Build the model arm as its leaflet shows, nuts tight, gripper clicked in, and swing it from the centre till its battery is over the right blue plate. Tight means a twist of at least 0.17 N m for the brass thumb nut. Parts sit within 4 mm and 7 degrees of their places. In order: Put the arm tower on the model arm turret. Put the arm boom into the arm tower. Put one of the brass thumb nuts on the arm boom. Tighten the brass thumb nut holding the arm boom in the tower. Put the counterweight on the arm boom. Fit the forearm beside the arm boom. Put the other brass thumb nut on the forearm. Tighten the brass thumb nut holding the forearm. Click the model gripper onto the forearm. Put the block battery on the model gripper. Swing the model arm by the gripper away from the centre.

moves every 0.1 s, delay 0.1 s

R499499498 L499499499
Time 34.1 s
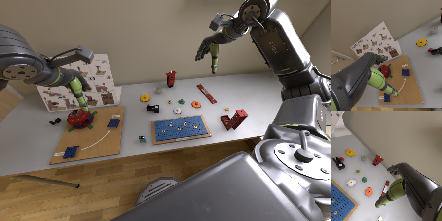C551 R541558367500600499460501592096t515488623i521606624m504606625r487607622l472604602e604553313 L428564322500600501539501408096t515512623i521394624m504394625r487393622l472396602e378538255 E477551

R499496498 L499496498
R500489499e499491501 L500489498e500491500
R500480499e499483501 L500481499e500483501
R500475499e499478501 L499476499e500478500
R499476498e498480502 L499477498e500479500
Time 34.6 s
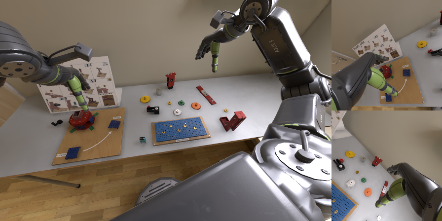C551 R541557367500600499460501592096t515488623i521606624m504606625r487607622l472604602e603554313 L428563322500600501539501408096t515512623i521394624m504394625r487393622l472396602e378539255 E477551

R499479498e500481500 L499480498e500480500
R499486498e503482497 L500486499e499484500
hold
hold
L499500498
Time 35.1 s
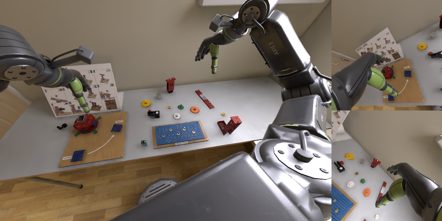C551 R542558367500600499460501592096t515488623i521606624m504606625r487607622l472604602e604553312 L428565322500600501539500408096t515512623i521394624m504394625r487393622l472396602e378538255 E477551

hold
hold
hold
R498499499
R496499499500499501500
R493499498501498502500
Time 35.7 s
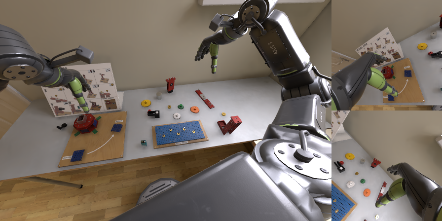C551 R541558367500600499460501592096t515488623i521606624m504606625r487607622l472604602e604554313 L428564322500600501539500408096t515512623i521394624m504394625r487393622l472396602e378538255 E477551

R491499497501496503500e501498499
R488499496500495505500e502496498
R485499496500495506500e501497499
R482499495501495507500e502497498
R480500494501494508500e503498497
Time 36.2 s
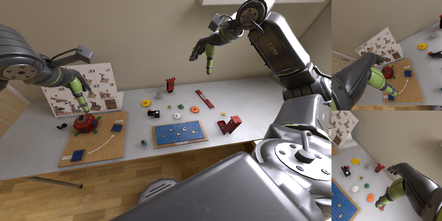C551 R534558366492600499453497588096t515488623i521606624m504606625r487607622l472604602e604553312 L428564322500600501539501408096t515512623i521394624m504394625r487393622l472396602e378538255 E477551

R478499493500493509500e502497498
R476498491499492511500e502498498
R475497490499493512500e503498497
R474497489498493514500e504498496
R473495487498493516500e503497496
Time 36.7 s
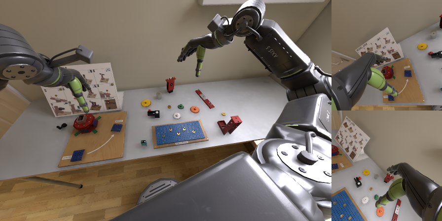C551 R521558362473596496444488582096t515488623i521606624m504606625r487607622l472604602e606551311 L428564322500600501539500408096t515512623i521394624m504394625r487393622l472396602e378538255 E477551

R473493486497494517500e505497495
R474491486496495518500e505496495
R475489487495496520500e506498494
R477487488494497522500e506498494
R480484489493498523500e505497494
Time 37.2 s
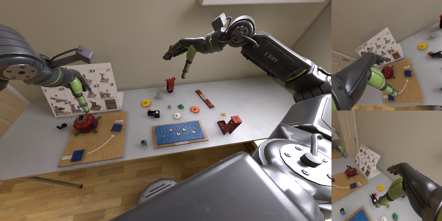C551 R506553355443581485443473577096t515488623i521606624m504606625r487607622l472604602e608550308 L428564322500600501539500408096t515512623i521394624m504394625r487393622l472396602e378538255 E477551

R484481492492501524500e506497494
R488481496491503524500e505498494
R492480501491505525500e505499494
R498479507490508526500e506499493
R504480512488511527500e506498492 Le501500500
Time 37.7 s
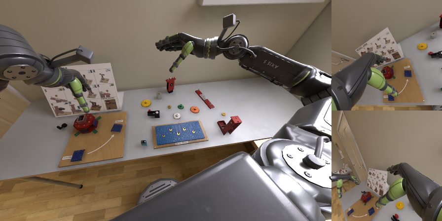C551 R498542354413544479462464585096t515488623i521606624m504606625r487607622l472604602e611549304 L428564322500600501539500408096t515512623i521394624m504394625r487393622l472396602e378539255 E477551

R511481517485514527500e506498492
R518481523480516530500
R520481526472515533500
R518484526465511533500
R513486524462506533500
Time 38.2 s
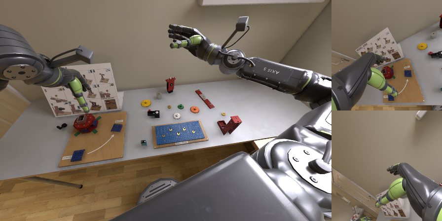C551 R506530367401485500502492600096t515488623i521606624m504606625r487607622l472604602e614548300 L428564322500600501539501408096t515512623i521394624m504394625r487393622l472396602e378538255 E477551

R509490521461502533500
R506494519461500533500
R505498518461500532500
R504505517460501531500e494494508 Le500501500
R503510515460501530500
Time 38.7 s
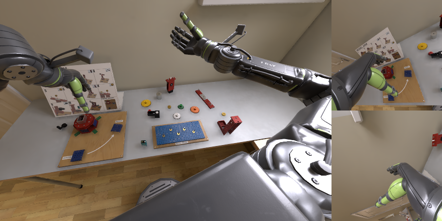C551 R511526380426441534487561578096t515488623i521606624m504606625r487607622l472604602e611548304 L428564322500600501539500408096t515512623i521394624m504394625r487393622l472396602e378538254 E477551

R501515512460502529500
R499520509460502527500
R497523504460503526500e493495507
R496525500460504524500e493493507
R496527496461505522500e494493506
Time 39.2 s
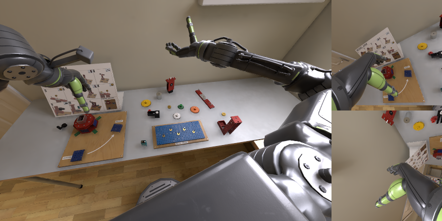C551 R513538387460455580449583521096t515488623i521606624m504606625r487607622l472604602e608545307 L428564322500600501539500408096t515512623i521394624m504394625r487393622l472396602e378538254 E477551

R499529494461508520500
R505530493461510518500
R511531492462513516500
R517531491463516515500
R522530489463517513500
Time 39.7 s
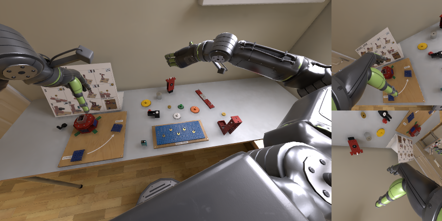C551 R517557385485513598421558480096t515488623i521606624m504606625r487607622l472604602e607543309 L428564322500600501539500408096t515512623i521394624m504394625r487393622l472396602e378538255 E477551

R524527485464518512500
R523523481466518510500
R520520478467516509500
R516516476469515509500
R513511474471514508500
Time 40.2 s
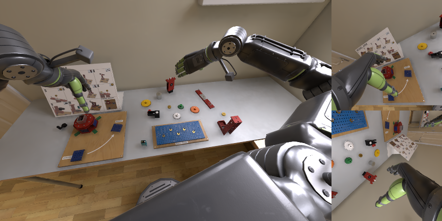C551 R530573375505570571405526481096t515488623i521606624m504606625r487607622l472604602e609544306 L428564322500600501539500408096t515512623i521394624m504394625r487393622l472396602e378538255 E477551

R511507475473512507500
R509504475475510506500
R507501476478509505500
R505499478481508504500
R504497480482507504500
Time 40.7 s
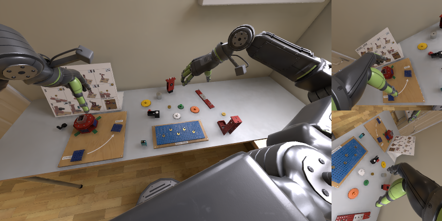C551 R535577360505595530401508493096t515488623i521606624m504606625r487607622l472604602e611544303 L428564322500600501539500408096t515512623i521394624m504394625r487393622l472396602e378538255 E477551

R503496482484505504500
R503496485487504503500
R502496487489503502500
R501496489492502502500
R501496492494502501500
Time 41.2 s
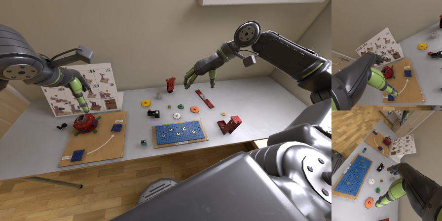C551 R537576351501600504400501501096t515488623i521606624m504606625r487607622l472604602e612544302 L428564322500600501539500408096t515512623i521394624m504394625r487393622l472396602e378538255 E477551

R501497495
R499498497499500500500
hold
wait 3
R500498498
R499498497
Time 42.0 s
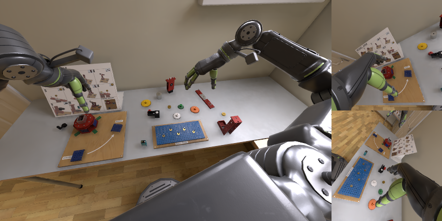C551 R537575349500600500400500502096t515488623i521606624m504606625r487607622l472604602e613545302 L428564322500600501539500408096t515512623i521394624m504394625r487393622l472396602e378538255 E477551

hold
R499498498
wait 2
B501499498
B508492489
B518481474
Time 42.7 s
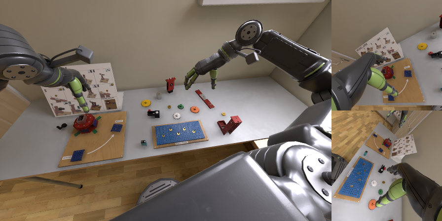C551 R537575349500600500400500502096t515488623i521606624m504606625r487607622l472604602e613545302 L428564322500600501539501408096t515512623i521394624m504394625r487393622l472396602e378538255 E477551

B527470459
B534462450
B537458445
B536460446
B531466453
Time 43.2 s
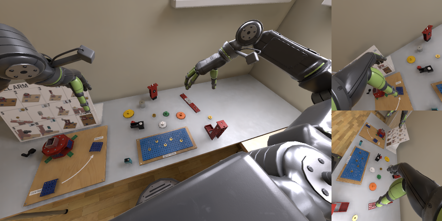C551 R537575349500600500400500502096t515488623i521606624m504606625r487607622l472604602e613545301 L429564322500600501539500408096t515512623i521394624m504394625r487393622l472396602e379538255 E477551

B523475466
R497495492 B512486482
hold
R497497496500500500500
hold
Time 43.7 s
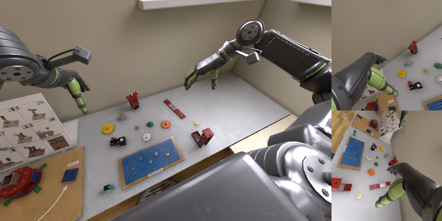C551 R536575347500600500400500502096t515488623i521606624m504606625r487607622l472604602e612544299 L427564320500600501540500408096t515512623i521394624m504394625r487393622l472396602e376538252 E477551

hold
hold
hold
hold
hold
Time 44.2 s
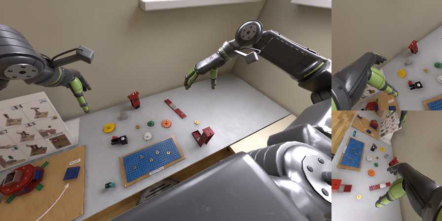C551 R537575349500600499400500502096t515488623i521606624m504606625r487607622l472604602e612544301 L428564322500600500539500408096t515512623i521394624m504394625r487393622l472396602e378538254 E477551

hold
hold
E507499
E528495
E560489
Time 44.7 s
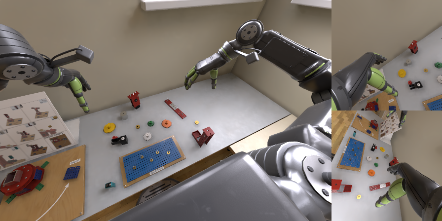C551 R538575349500600500400500503096t515488623i521606624m504606625r487607622l472604602e613545301 L429564322500600501539501408096t515512623i521394624m504394625r487393622l472396602e378538255 E477551

E593484
E620479
E636476
E640475
E630477
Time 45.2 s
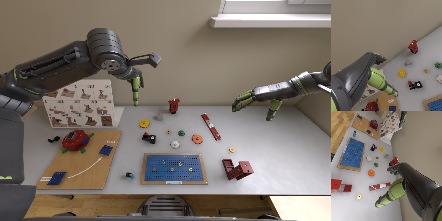C546 R588577315500600500413500549096t515488623i521606624m504606625r487607622l472604602e632546237 L479566343501600500491500400096t515512623i521394624m504394625r487393622l472396602e403540308 E505546

E607481
E575487
hold
hold
hold
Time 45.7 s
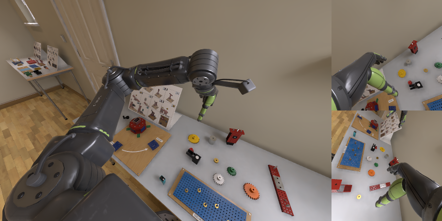C540 R619579255500600500451500587096t515488623i521606624m504606625r487607622l472604602e616548166 L540568335501600500441500419096t515512623i521394624m504394625r487393622l472396602e457542344 E536540

hold
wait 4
Li501500500r500507501l500501501
Li502500500m501500500r500533498l502518507
Lm502500500r502561474l505549500
Li502500500r502554453l507562474
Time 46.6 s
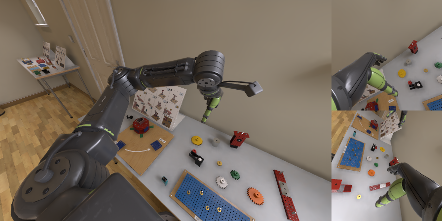C540 R619579253500600500453500588096t515488623i521606624m504606625r487607622l472604602e615548163 L542568334501600500439500421096t515512623i522395624m504394625r487406623l472401605e459542345 E537540

Lr504529452l505542454
Lr502507474l503514461
Lr500501492l501500483
Lr500500495l501500494
L503502500500499500500t500490501i500514501m500511500l500500496
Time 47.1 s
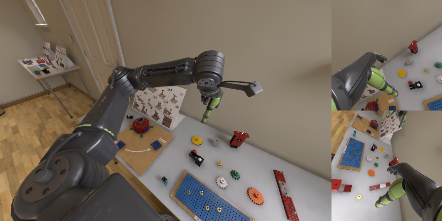C540 R619579253500600500453500588096t515488623i521606624m504606625r487607622l472604602e615548163 L542568334501600500439500421096t515512623i524395624m506394625r490461571l478461563e459542345 E537540

L511506502500498500500t500488501i500515501m500512500l500500497
L523513504500496500500t500486501i500512500m500512500
L536521507500493500500t500488500i500511500m500512500
L546527508500491500500t500487500i500512500m500512500
L551529509500491499500t500488500i500505500m500512500
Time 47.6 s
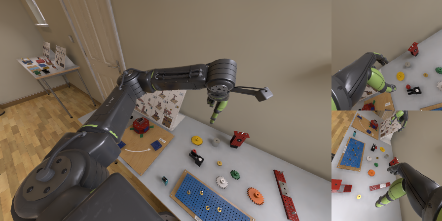C540 R619579253500600500453500588096t515488623i521606624m504606625r487607622l472604602e615548163 L553574336500600500444500417071t515497624i524412625m506409625r490460567l479461560e470544344 E537540

L553531509501490499500t500496500i500505500m500505500
L553531510501490499500t500497500m500504500e552512480
L553530510501490499500t500498500i500502500e551510475
L553530510501490499500t501486498i499507499m500508498r500499498l500500498e551510469
L549528508501491499500t500496500i500503500m500502500r500500499l501500500
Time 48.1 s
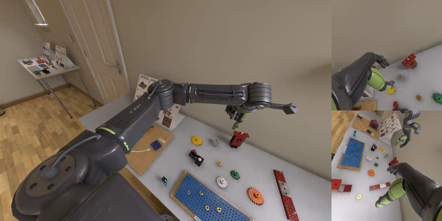C540 R619579253500600500453500588096t515488623i521606624m504606625r487607622l472604602e615548163 L582591342500600499461499408050t515486624i524421626m506421625r490460567l479461560e496550335 E537540

L543524507501492498500t500502500i500499500m500499500l500500501
L531521506501494498500r500500501l500500501
L516519504501496499500
L505514502
hold
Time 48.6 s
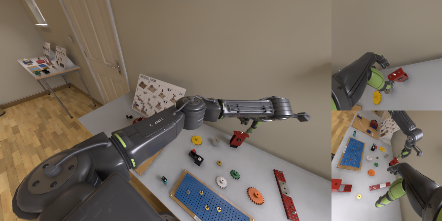C540 R619578253500600500453500588096t515488623i521606624m504606625r487607622l472604602e614548164 L602604346500600499473499404048t515484624i524422625m506422625r490460566l479461560e517556318 E537540

hold
hold
hold
hold
hold
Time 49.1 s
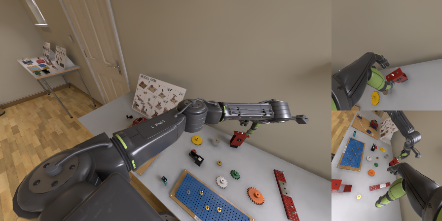C540 R619578253500600500453500588096t515488623i521606624m504606625r487607622l472604602e614548163 L603606346500600500473500404048t515485624i524422625m506422625r490460566l479461560e517557317 E537540

L497498499
hold
L498498500
hold
hold
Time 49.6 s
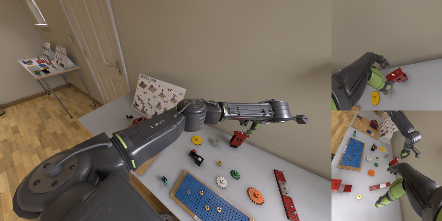C540 R619578253500600500453500588096t515488623i521606624m504606625r487607622l472604602e614548163 L602606346501600500473500404048t515485624i524422625m506422625r490460566l479461560e517557317 E537540

L498510499
L497522499
L498527499
L498526500
L498523499
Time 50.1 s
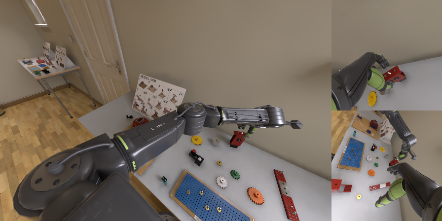C540 R619578253500600500453500588096t515488623i521606624m504606625r487607622l472604602e614548163 L602614345500600500473500404048t515485624i524422625m506422625r490460566l479461560e517561316 E537540

L498517499
L498508499
hold
hold
Lt501490500i497507500m498507500
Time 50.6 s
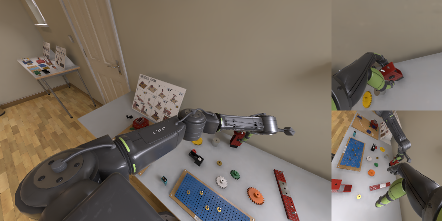C540 R619578253500600500453500588096t515488623i521606624m504606625r487607622l472604602e614548164 L602622345501600500473500404048t515485624i524422625m506422625r490460566l479461560e518565315 E537540

Lt502482500i498508501m498509502
Li499508501m498509502
Lt501490500i500509500m500511500
Lt500495500i499511499m500511498
Lt500492499i499511499m501513497
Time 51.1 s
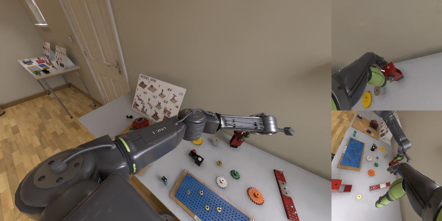C540 R619578253500600500453500588096t515488623i521606624m504606625r487607622l472604602e614548164 L602622345501600500473500404023t517470625i522432626m504433627r490460566l479461560e518565315 E537540

Lt500487498i499511499m501514497
Lt500481496i499512498m501514496
Lt501475493i499512497m500515494
Lt500474493
Lt499473492
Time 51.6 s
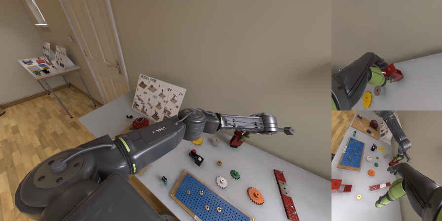C540 R619578253500600500453500588096t515488623i521606624m504606625r487607622l472604602e614548164 L602621345501600500473500404020t517473626i521437627m503438627r490460566l479461560e518565315 E537540

hold
L498497500
L497484500e498488503
L494467501500502500500e493481511
L482456504500507500500e479480527
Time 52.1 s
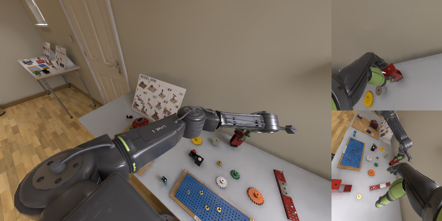C540 R619578253500600500453500588096t515488623i521606624m504606625r487607622l472604602e614548163 L602617345501600500473500404020t516473626i520437627m503438627r490460566l479461560e517563316 E537540

L468454507499512500500e463481539
L453464511499517500500e447486545
L443477514499522500500e433492544
L436487515499525501500
L434490515499526501500
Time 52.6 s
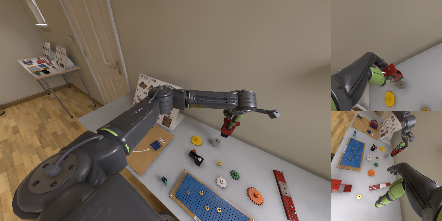C540 R619579253500600500453500588096t515488623i521606624m504606625r487607622l472604602e614548163 L580600351501600500446500416020t516473626i520437627m503438627r490460566l479461560e493555337 E537540

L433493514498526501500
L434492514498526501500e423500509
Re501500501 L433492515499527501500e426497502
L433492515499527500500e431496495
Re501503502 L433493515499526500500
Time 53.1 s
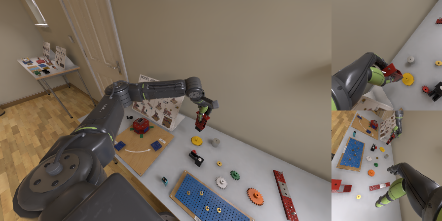C540 R619579253500600500453500588096t515488623i521606624m504606625r487607622l472604602e615548163 L545596359498600500413499452020t516473626i520437627m503438627r490460566l479461560e451555345 E537540

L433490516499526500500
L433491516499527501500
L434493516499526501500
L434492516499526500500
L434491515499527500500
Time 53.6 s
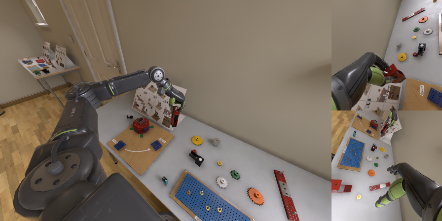C540 R619578253500600500453500588096t515488623i521606624m504606625r487607622l472604602e615548163 L509592367497600501400497498020t516473626i520436627m503439627r490460566l479461560e422554337 E537540

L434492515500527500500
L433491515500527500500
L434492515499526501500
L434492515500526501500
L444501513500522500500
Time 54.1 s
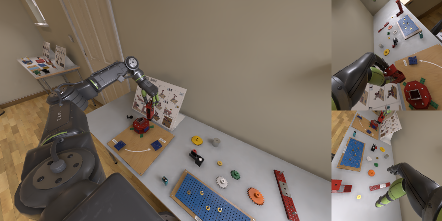C540 R619578253500600500453500588096t515488623i521606624m504606625r487607622l472604602e615548163 L473588376498600502411497546020t516473626i520436627m503439627r490460566l479461560e412553331 E537540

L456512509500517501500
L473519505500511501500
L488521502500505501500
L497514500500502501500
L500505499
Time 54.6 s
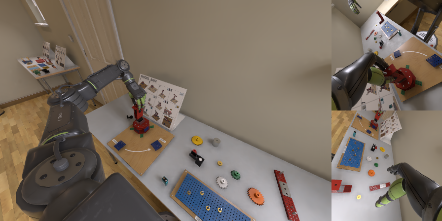C540 R620578253500600500453500588096t515488623i521606624m504606625r487607622l472604602e616548163 L457596380498600503424496565020t516473626i520436627m503439627r490460566l479461560e412555330 E537540

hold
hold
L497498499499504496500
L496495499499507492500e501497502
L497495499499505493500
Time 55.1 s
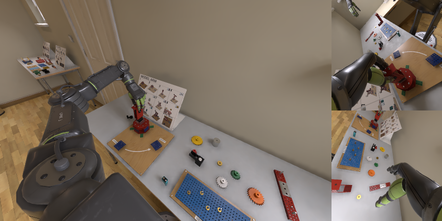C540 R620578253500600500453500588096t515488623i521606624m504606625r487607622l472604602e615548163 L457596380502600502427500568020t516473626i520436627m503439627r490460566l479461560e412555331 E537540

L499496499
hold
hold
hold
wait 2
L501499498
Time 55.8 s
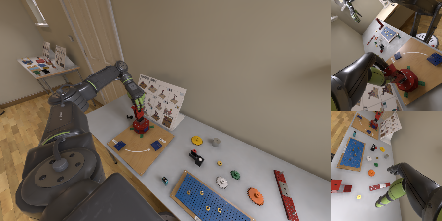C540 R619579253500600500453500588096t515488623i521606624m504606625r487607622l472604602e615548163 L456596380506600502429503570020t516473626i520436627m503439627r490460566l479461560e412554331 E537540

hold
hold
hold
L500502499500500501500
L500507499
L500510499
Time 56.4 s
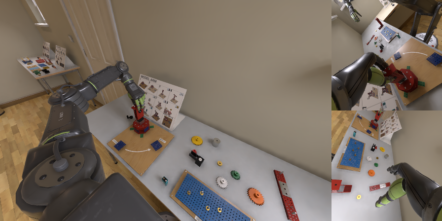C540 R619579253500600500453500588096t515488623i521606624m504606625r487607622l472604602e615548163 L457597379505600502429503570020t516473626i520436627m503439627r490460566l479461560e412555331 E537540

L500510499
L500510499
L500510499501500500500
L500505499
hold
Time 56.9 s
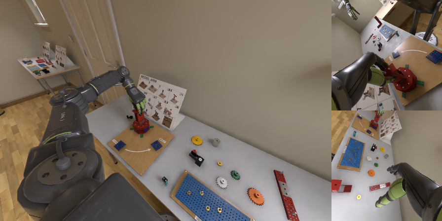C540 R619579253500600500453500588096t515488623i521606624m504606625r487607622l472604602e615548163 L457603380505600502429502570020t516473626i520437627m503439627r490460566l479461560e412556331 E537540

L500501499
hold
Lt497494498i500509498m501510496
Lt499498500i500503500m500503499
Lt500501500i500499500m500499500
Lt500501500i499495500m499495500
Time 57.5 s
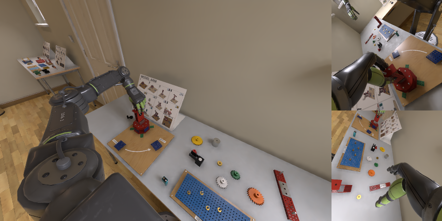C540 R620579253500600500453500588096t515488623i521606624m504606625r487607622l472604602e615548163 L457603380505600502429502570022t516476627i520437627m503440626r490460566l479461560e412556331 E537540

Lt500503499i499494499m499494500
Lt500511498i500486498m501485499
Lt500507498i502490499m503489499
Lt500503499i503495499m503494499
Lt500498500m502500500
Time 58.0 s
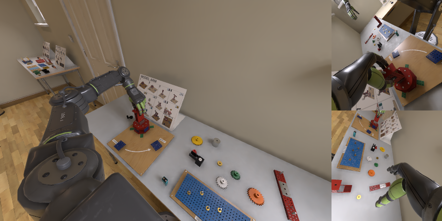C540 R619579253500600500453500588096t515488623i521606624m504606625r487607622l472604602e615548163 L457603379505600502429502570044t516484625i521424626m504425626r490460566l479461560e412556331 E537540

Lt499498500i502501500m501500500
Lt499498500i501501500m501500500
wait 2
E491502
E468507
E442513
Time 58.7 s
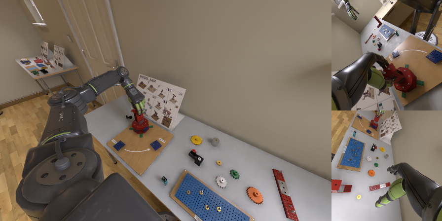C540 R619579255500600500451500587096t515488623i521606624m504606625r487607622l472604602e617548165 L454603379505600502427502569041t515481625i523426625m506425626r490460566l479461560e410556329 E536540

E427516
E435515
hold
hold
hold
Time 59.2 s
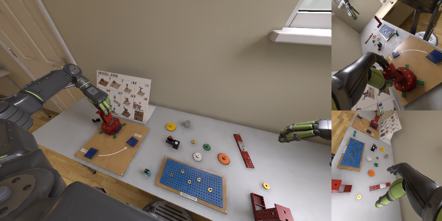C544 R606577291500600500427500569096t515488623i521606624m504606625r487607622l472604602e630547205 L411602360504600504410502544041t515481625i523426625m506425626r490460566l479461560e384555299 E519544

hold
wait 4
Ri501500500r500495501
Rm501500500r500472499l501485506
Ri502500500m502500500r501440477l505454502
Rr502442452l507437477
